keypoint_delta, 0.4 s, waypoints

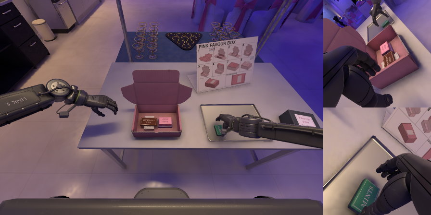R 306 589 316, 0 100 0, -3 0 100, 78, tips 13 -6 105, 18 85 105, 3 85 106, -10 85 102, -23 83 88. L -241 480 326, 17 98 3, -97 17 -17, 44, tips 13 -11 104, 17 -68 105, 4 -68 105, -10 -68 102, -23 -70 92. Base. Head 0 53. Camera 1415, 0 80 60, 100 0 0

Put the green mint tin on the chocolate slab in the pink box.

R500526499500501504501501495t500500500i500500500m500500500r500500500l500501500 L500500500t500500500r500500500l500501500 B500500500
